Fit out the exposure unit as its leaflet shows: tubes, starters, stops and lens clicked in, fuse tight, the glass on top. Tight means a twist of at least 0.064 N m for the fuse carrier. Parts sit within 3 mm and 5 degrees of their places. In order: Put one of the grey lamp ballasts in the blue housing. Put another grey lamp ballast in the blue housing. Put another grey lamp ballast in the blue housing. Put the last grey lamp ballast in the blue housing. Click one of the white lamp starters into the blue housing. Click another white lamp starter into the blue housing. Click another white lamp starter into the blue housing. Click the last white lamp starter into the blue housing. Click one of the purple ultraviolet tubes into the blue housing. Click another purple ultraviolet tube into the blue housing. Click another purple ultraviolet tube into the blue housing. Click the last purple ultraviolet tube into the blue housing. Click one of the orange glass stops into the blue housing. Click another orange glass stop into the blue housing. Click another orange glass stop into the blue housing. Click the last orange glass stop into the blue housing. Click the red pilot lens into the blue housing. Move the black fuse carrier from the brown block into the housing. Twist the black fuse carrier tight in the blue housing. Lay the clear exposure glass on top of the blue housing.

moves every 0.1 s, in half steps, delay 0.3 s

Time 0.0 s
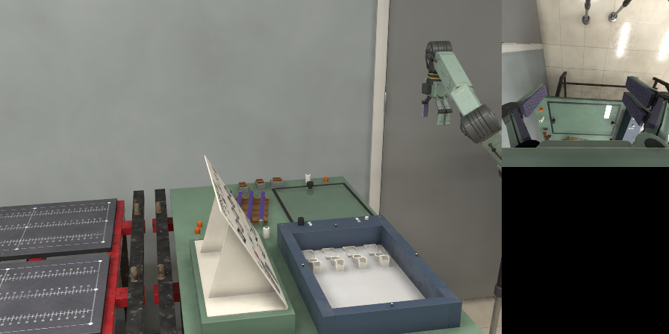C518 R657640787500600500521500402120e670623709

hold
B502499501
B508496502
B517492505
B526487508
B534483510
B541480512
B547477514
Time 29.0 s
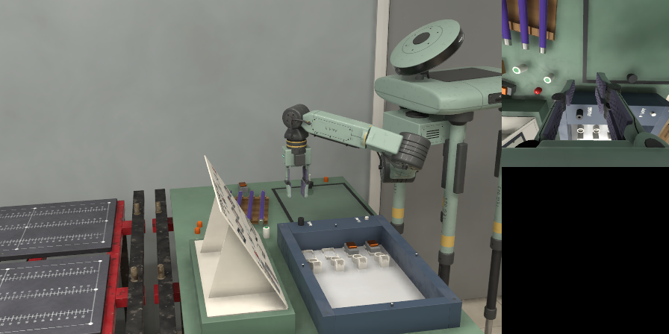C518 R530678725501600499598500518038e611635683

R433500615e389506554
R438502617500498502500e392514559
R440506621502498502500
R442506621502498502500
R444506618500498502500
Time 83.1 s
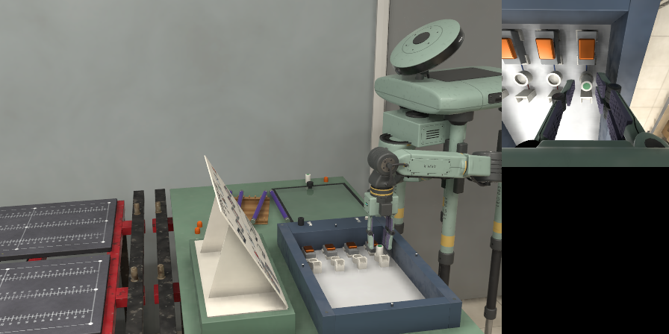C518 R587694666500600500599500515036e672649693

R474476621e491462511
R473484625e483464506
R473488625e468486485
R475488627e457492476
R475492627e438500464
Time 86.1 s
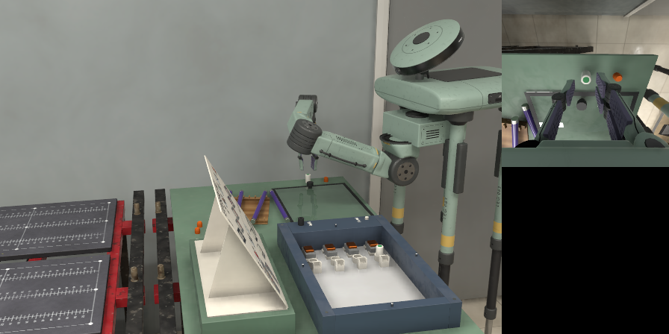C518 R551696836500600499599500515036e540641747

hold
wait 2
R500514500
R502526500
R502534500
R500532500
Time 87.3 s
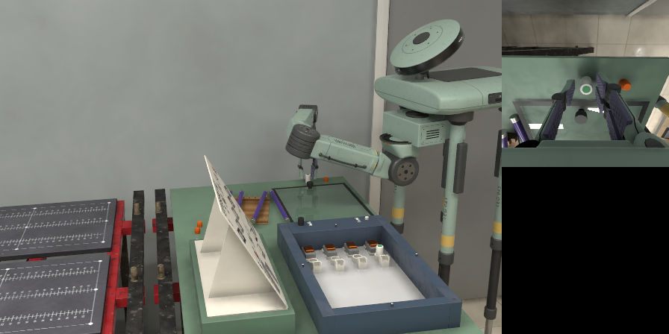C518 R551705836500600500599500515036e538645747

R500500500
R500492500
R500480500
R500458500
R500440500
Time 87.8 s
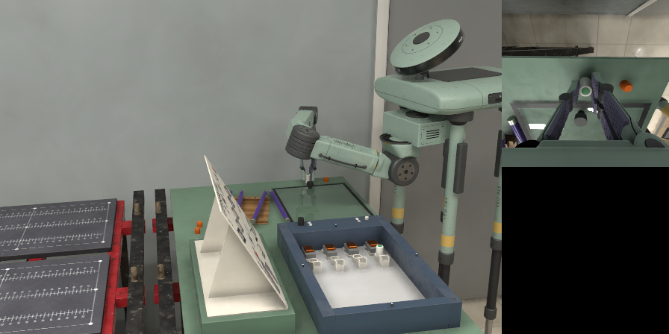C518 R551706836500600500599500515019e538645747

R500424500
R500418500500500500500
R500432500
R500456500
R500478500
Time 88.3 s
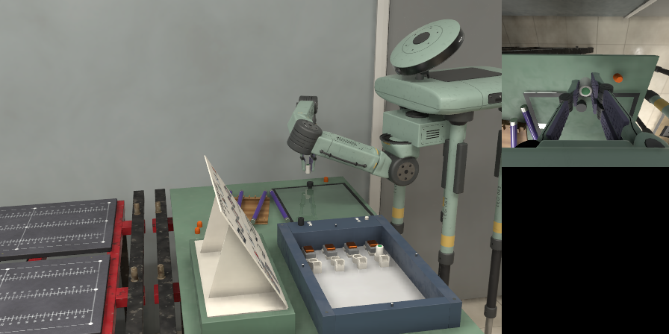C518 R551693836500600500599500515019e540640747

hold
hold
hold
hold
B501502500
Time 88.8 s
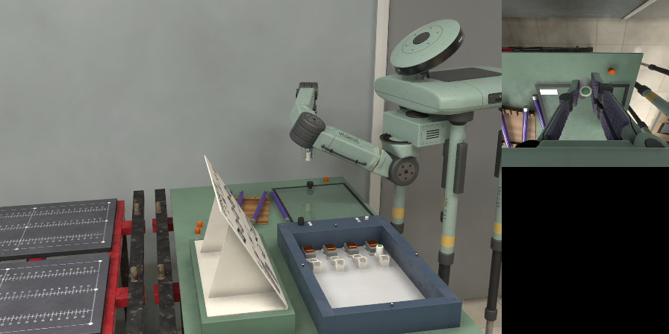C518 R551683836500600500599500515019e542635747

B506509500
B512519500
B518527500
B523533500
B525536499
B524535499
B521531500
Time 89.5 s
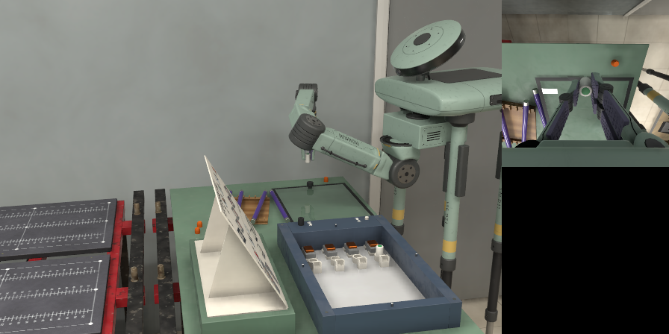C518 R550683826500600500599500515019e540635735

B517524500
B511515500
B504506500
hold
hold
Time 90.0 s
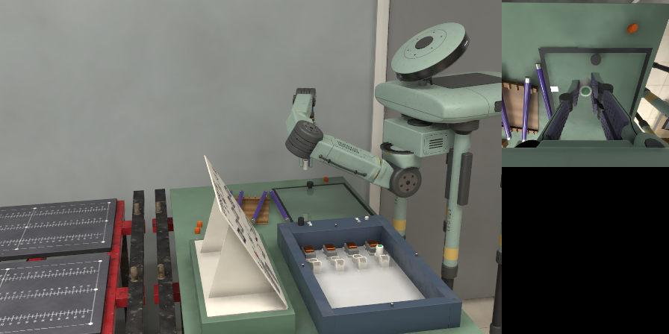C518 R546682808500600500599500515019e537635719

hold
hold
hold
R504484479
R507468455
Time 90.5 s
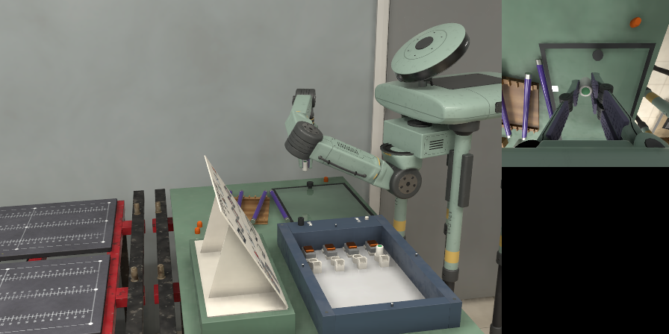C518 R546683806500600500599500515019e537635717

R512466420500500498500
R515476396500500496500
R520484379499500494500
R521488371499500494500
R523492371497500494500
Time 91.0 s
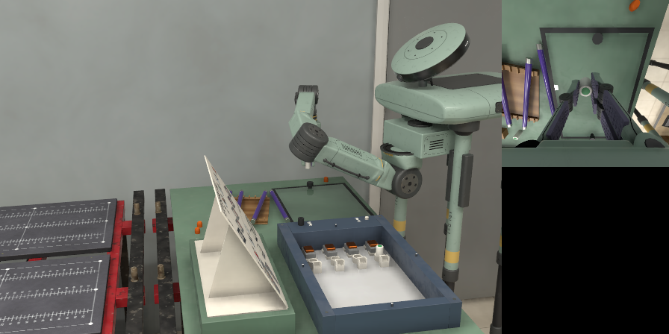C518 R548677794500600501599500515019e540634709

R523496371497500494500e575526386
R521498369497500492500e597518386
R521498373499500492500e616510396
R521500373499500492500e643496403
R522502383e643496421
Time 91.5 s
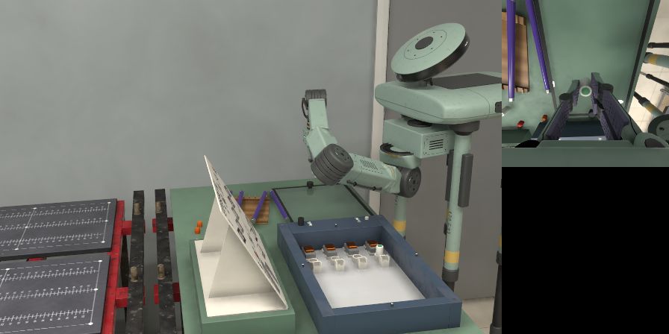C518 R554674757505600502599495515019e559643671

R515502426498500496500e586502457
R505502473e529500487
hold
hold
hold
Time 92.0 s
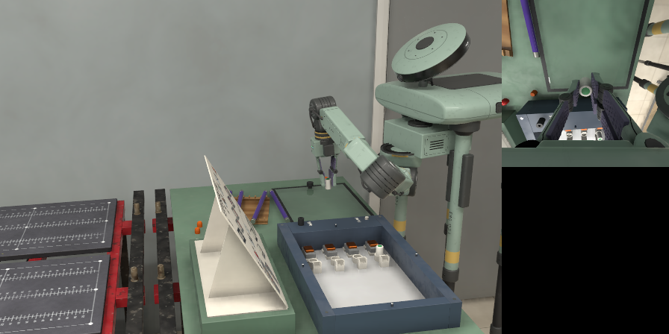C518 R558675734509600502598491515019e585644655

Re530470501
R500498500e559442504
Re569430511
Re568432517
Re569430525
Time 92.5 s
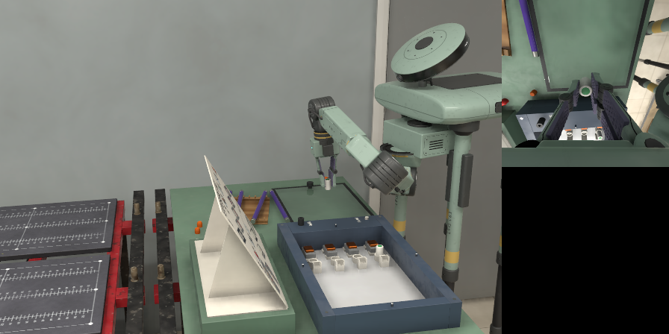C518 R558675734509600501598491515019e591637656

R500500500e565436529
Re547454523
hold
hold
hold
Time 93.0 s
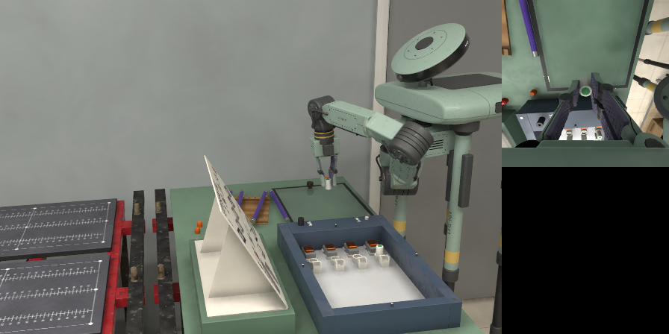C518 R558675735509600501598491515019e605622661

hold
R511500447502502498500e507566455
R519504391502502496500e533610430
R522508365501500494500
R523510369499500492500e579572466
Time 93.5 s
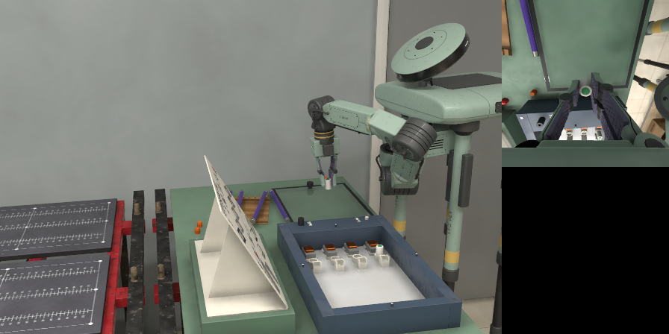C518 R559674731509600501598490515019e608624659

R521510373e600528494
R523514371497500494500e610496515
R523518373497500494500e601488524
R523524371497500494500e585490525
R521532375498500496500e569490525
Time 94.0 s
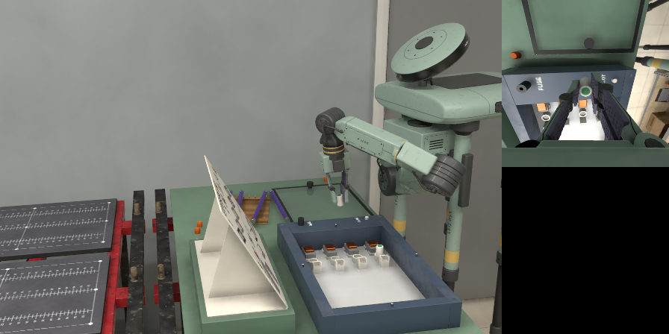C518 R564677700514599504598486514019e625642650

R520542383498500496500e550498517
R517552408e531518505
R513558432e520528498
R506554461498502498500e512510501
R503542486e509484509
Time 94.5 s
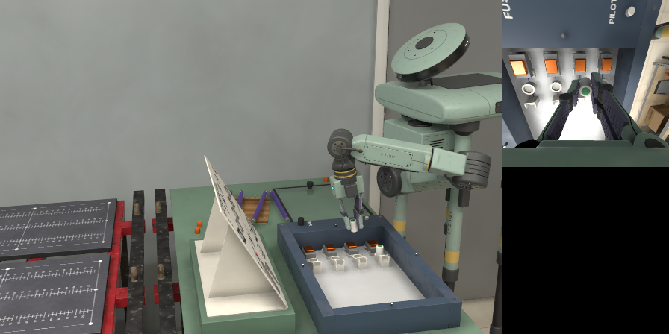C518 R569685668518598504597481515019e646641655

R502530498e505484508
R500518500
R500510500
hold
hold
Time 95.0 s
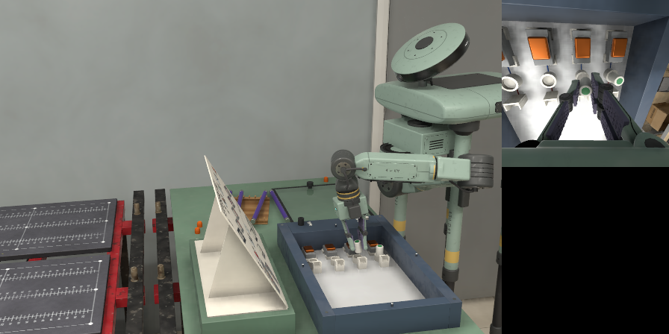C518 R571697661519598503597480514019e649642656

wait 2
R500508500498498500500
R500514502
R498516502
R498510500
R496506498
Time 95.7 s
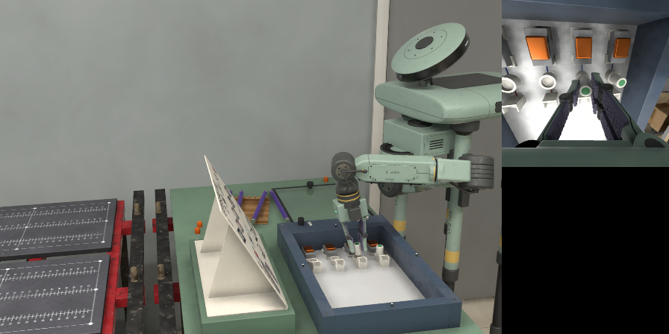C518 R571699661519598502597481515019e649643656

R496502496500500502500
R498502498499500510500
R500500500498500518500
R502500500494500525500
R504502500495500527500
